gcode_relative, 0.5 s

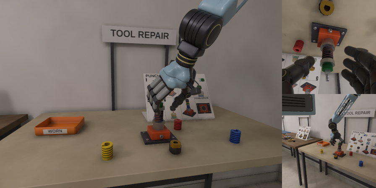R 641 336 988, 44 26 -86, -46 89 3, 64, tips 0 -45 176, 30 42 178, 0 43 178, -30 42 178. Camera 90 371 1124, 98 11 -18, 11 -99 1

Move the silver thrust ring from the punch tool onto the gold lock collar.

G91 G1 X42.0 Y18.3 Z-19.3 A0.0 B0.0 C0.0 S61.5
M100 (thumb) 0.0 0.8 0.0
M100 (index) 0.0 0.0 1.2
M100 (middle) 0.0 -0.6 0.0
M100 (ring) 0.0 -0.4 1.4
